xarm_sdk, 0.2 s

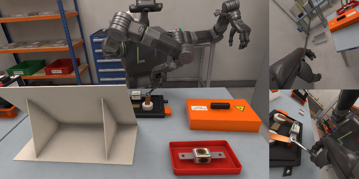R 362 -45 61, -14 -8 -99, -73 -67 16, 9, tips 15 38 123, 24 62 126, 7 61 126, -10 43 56, -22 42 50. L 334 442 193, 0 0 -100, -100 0 0, 58, tips 15 -10 124, 24 -83 125, 7 -83 125, -10 -41 66, -21 -39 59. Base. Camera 1111 -360 467, -86 22 -46, 29 96 -8
right.set_servo_cartesian([362.0, -45.4, 60.8, 170.7, 1.9, -47.7])
right.set_gripper_position(78)
right.move_thumb(15.0, 37.7, 123.1)
right.move_index(24.0, 61.6, 125.7)
right.move_middle(7.0, 61.5, 125.6)
right.move_ring(-9.9, 43.1, 55.9)
right.move_little(-21.9, 41.8, 50.4)
left.set_servo_cartesian([333.9, 442.4, 193.1, -179.9, -0.1, -89.8])
left.set_gripper_position(518)
left.move_thumb(15.4, -9.7, 124.3)
left.move_index(24.2, -83.4, 125.4)
left.move_middle(6.8, -82.9, 125.0)
left.move_ring(-10.2, -40.6, 66.3)
left.move_little(-21.2, -39.5, 59.1)
base.move(0.0, 0.0, 0.0)

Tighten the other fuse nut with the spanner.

right.set_servo_cartesian([379.6, -35.9, 60.1, 170.7, 1.9, -57.9])
right.set_gripper_position(0)
right.move_thumb(15.8, 50.1, 118.4)
right.move_index(22.0, 49.6, 121.7)
right.move_middle(5.0, 48.4, 119.6)
right.move_ring(-10.1, 42.9, 55.8)
right.move_little(-21.2, 41.0, 51.1)
left.set_servo_cartesian([333.8, 443.0, 192.5, -180.0, -0.1, -89.9])
left.set_gripper_position(521)
left.move_thumb(15.5, -9.5, 124.3)
left.move_index(24.3, -83.9, 125.4)
left.move_ring(-10.3, -40.6, 66.4)
left.move_little(-20.9, -39.5, 59.1)
base.move(0.1, 0.0, 0.0)
